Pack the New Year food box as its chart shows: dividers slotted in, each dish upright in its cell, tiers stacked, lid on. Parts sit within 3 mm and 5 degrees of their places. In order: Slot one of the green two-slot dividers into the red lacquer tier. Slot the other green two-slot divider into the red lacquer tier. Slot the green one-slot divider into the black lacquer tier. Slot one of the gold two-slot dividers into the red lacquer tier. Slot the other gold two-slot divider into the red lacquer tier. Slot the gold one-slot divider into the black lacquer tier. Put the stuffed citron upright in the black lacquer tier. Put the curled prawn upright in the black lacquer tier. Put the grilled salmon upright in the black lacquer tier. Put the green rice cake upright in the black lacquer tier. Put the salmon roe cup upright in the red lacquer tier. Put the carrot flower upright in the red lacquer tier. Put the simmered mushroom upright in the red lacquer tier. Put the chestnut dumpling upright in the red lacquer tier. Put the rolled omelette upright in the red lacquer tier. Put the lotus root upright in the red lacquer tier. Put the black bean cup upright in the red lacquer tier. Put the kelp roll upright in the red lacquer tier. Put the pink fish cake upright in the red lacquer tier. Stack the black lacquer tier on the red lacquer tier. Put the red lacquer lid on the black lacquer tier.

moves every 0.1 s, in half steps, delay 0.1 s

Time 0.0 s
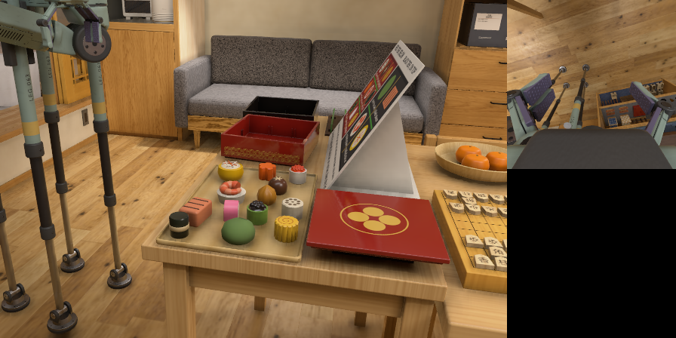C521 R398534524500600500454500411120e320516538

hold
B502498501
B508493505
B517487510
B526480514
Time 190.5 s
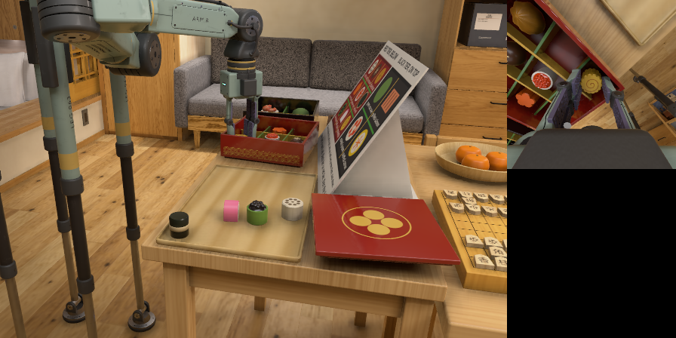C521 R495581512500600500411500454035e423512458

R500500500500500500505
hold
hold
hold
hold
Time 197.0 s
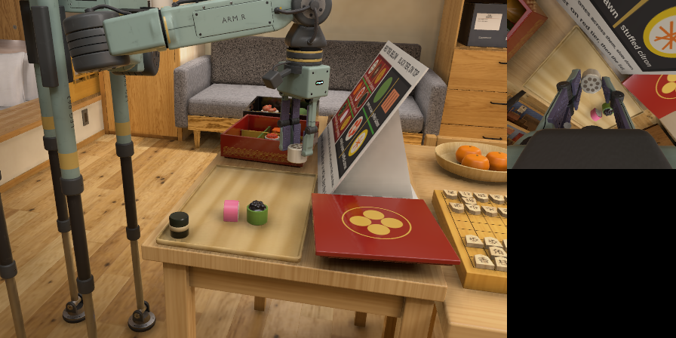C521 R524569463500600499566499425035e435523455

R512500570502466501500e519494504
R511502572503466499500
R508500572500466500500
R508498572500464500500e526500504
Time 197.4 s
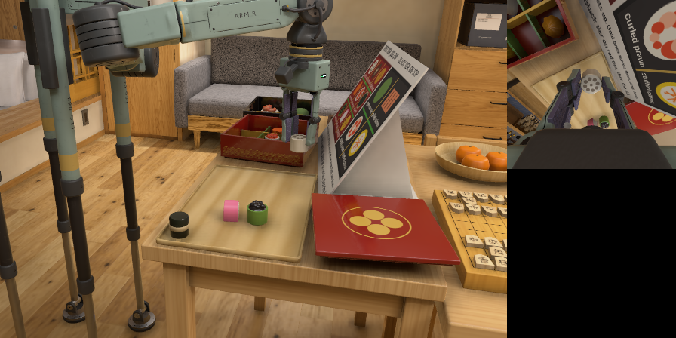C521 R526569479500600499583500444035e440522456

R508500568502464501500
R508500565502466501500
R508500565502466501500e530500504
R508500565501466498500
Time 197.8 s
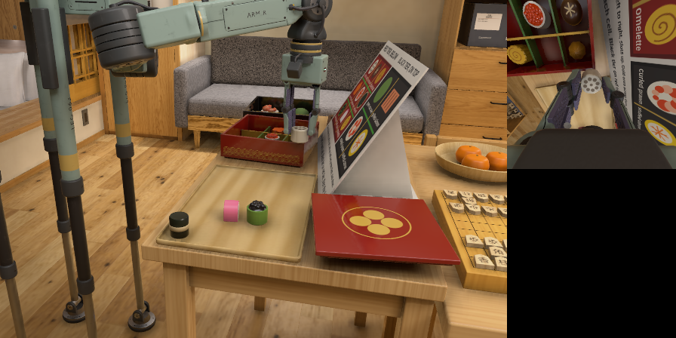C521 R528569493500600500595500468035e447522457

R509500563501464498500
R509500563500464500500
R510500562500466500500e539496512
R509500563502464501500
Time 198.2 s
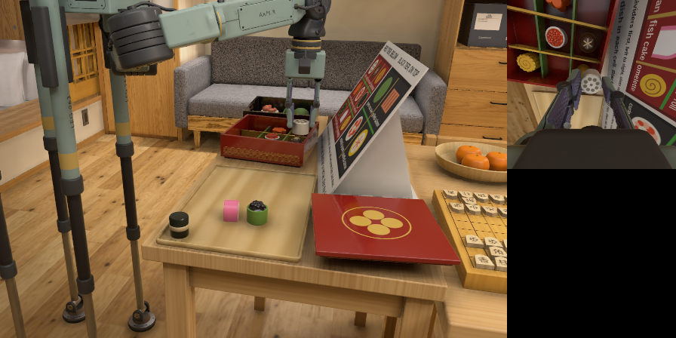C521 R530569507500600500600500494035e455523459

R507500562502466501500
R509500563500466500500
R508500565500466500500e543496521
R509500566500464500500
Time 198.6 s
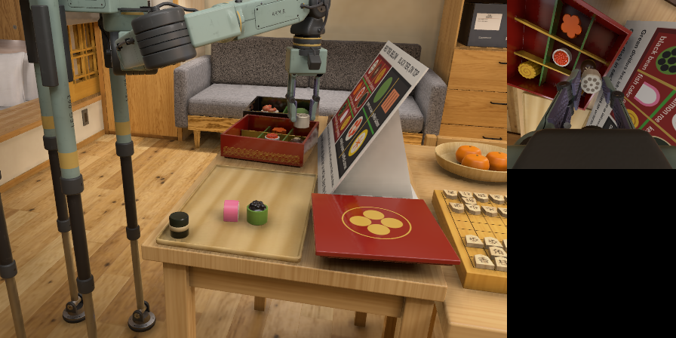C521 R532569523500600500597500523035e465523463

R508506561500464500500
R508514553503468499500
R504526533503474499500
R502532513500482500500e508514502
